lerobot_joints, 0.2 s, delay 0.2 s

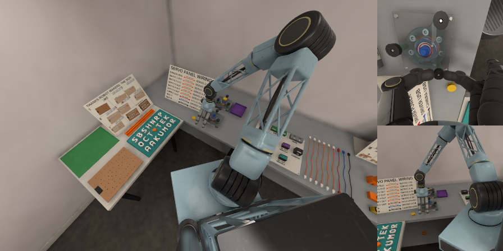R joints 47 46 43 120 -57 36 -96, 603 -115 61, 1 0 -100, -68 74 -1, 17, tips 0 -24 158, 30 112 168, 0 16 159, -30 111 168. Torso joints 503. Base. Camera 10 186 872, 54 -13 -83, -24 -97 0
{"j1.pos": 46.9, "j2.pos": 46.3, "j3.pos": 43.2, "j4.pos": 120.3, "j5.pos": -56.9, "j6.pos": 36.3, "j7.pos": -95.6, "grip.pos": 11, "thumb_x.pos": 0.0, "thumb_y.pos": -24.4, "thumb_z.pos": 158.0, "index_x.pos": 30.3, "index_y.pos": 111.5, "index_z.pos": 167.5, "middle_x.pos": 0.0, "middle_y.pos": 16.1, "middle_z.pos": 158.5, "ring_x.pos": -30.3, "ring_y.pos": 111.5, "ring_z.pos": 167.5, "t1.pos": 502.6, "forward.pos": 0.0, "left.pos": 0.0, "turn_left.pos": 0.0}

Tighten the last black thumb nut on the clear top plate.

{"j1.pos": 43.3, "j2.pos": 44.2, "j3.pos": 38.9, "j4.pos": 120.4, "j5.pos": -52.6, "j6.pos": 33.7, "j7.pos": -76.2, "grip.pos": 2, "thumb_x.pos": 0.0, "thumb_y.pos": -4.1, "thumb_z.pos": 146.9, "index_x.pos": 30.3, "index_y.pos": 99.2, "index_z.pos": 174.1, "middle_x.pos": 0.0, "middle_y.pos": -9.1, "middle_z.pos": 142.3, "ring_x.pos": -30.3, "ring_y.pos": 99.2, "ring_z.pos": 175.1, "t1.pos": 502.9, "forward.pos": -0.1, "left.pos": 0.0, "turn_left.pos": 0.0}
